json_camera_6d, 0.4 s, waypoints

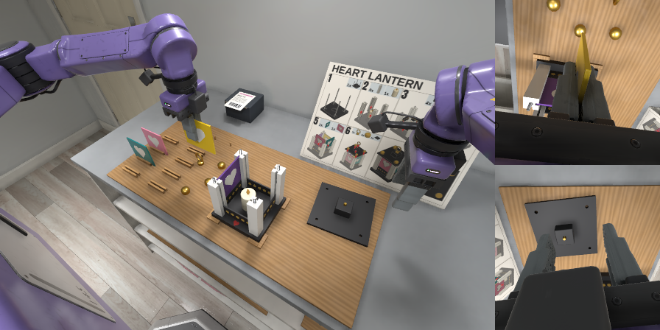R 302 51 467, 5 69 72, -38 68 -62, 55. L -130 -79 587, 4 68 73, 54 -63 56, 7. Base. Camera 580, -5 -69 -73
{"right": {"position": [0.302, 0.051, 0.467], "rotation": [0.924, 0.245, -0.294, -0.380, 0.683, -0.623], "gripper": 0.055}, "left": {"position": [-0.130, -0.079, 0.587], "rotation": [-0.841, -0.369, 0.396, 0.540, -0.631, 0.558], "gripper": 0.007}, "base": [0.000, 0.000, 0.000]}

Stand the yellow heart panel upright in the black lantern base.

{"right": {"position": [0.302, 0.051, 0.467], "rotation": [0.924, 0.246, -0.293, -0.380, 0.683, -0.623], "gripper": 0.055}, "left": {"position": [0.017, -0.074, 0.536], "rotation": [-0.840, -0.366, 0.400, 0.540, -0.634, 0.553], "gripper": 0.000}, "base": [0.000, 0.000, 0.000]}
